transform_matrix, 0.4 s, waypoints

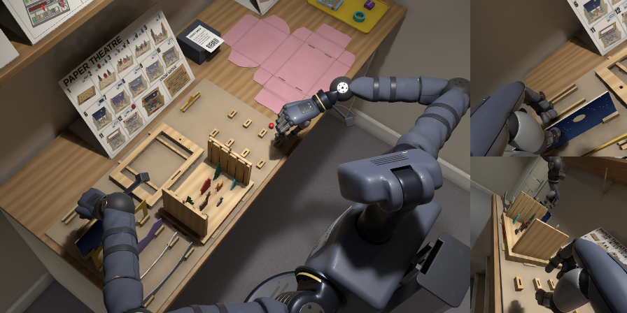R 399 -261 946, 21 37 -91, 44 79 42, 17, tips 14 24 124, 15 69 126, 6 43 74, -10 40 66, -21 39 60. L 633 258 964, 1 -1 -100, -100 -2 -1, 14, tips 15 -32 124, 24 -61 125, 6 -61 125, -10 -40 67, -21 -39 60. Base. Camera 83 539 2194, 27 -45 -85, -80 -60 7
right matrix: -0.872 0.444 0.205 0.399 0.490 0.791 0.367 -0.261 0.001 0.421 -0.907 0.946; gripper: 0.017; thumb: 0.014 0.024 0.124; index: 0.015 0.069 0.126; middle: 0.006 0.043 0.074; ring: -0.010 0.040 0.066; little: -0.021 0.039 0.060
left matrix: 0.022 -1.000 0.006 0.633 -1.000 -0.022 -0.010 0.258 0.010 -0.006 -1.000 0.964; gripper: 0.014; thumb: 0.015 -0.032 0.124; index: 0.024 -0.061 0.125; middle: 0.006 -0.061 0.125; ring: -0.010 -0.040 0.067; little: -0.021 -0.039 0.060
base: 0.000 0.000 0.000

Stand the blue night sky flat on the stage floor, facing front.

right matrix: -0.872 0.445 0.205 0.400 0.490 0.791 0.367 -0.261 0.001 0.420 -0.907 0.946; thumb: 0.015 0.024 0.124; index: 0.015 0.070 0.126; ring: -0.010 0.040 0.065
left matrix: 0.022 -1.000 -0.003 0.634 -1.000 -0.022 -0.008 0.258 0.008 0.003 -1.000 0.942; thumb: 0.015 -0.032 0.125; index: 0.023 -0.062 0.125; ring: -0.010 -0.040 0.066; little: -0.021 -0.039 0.059
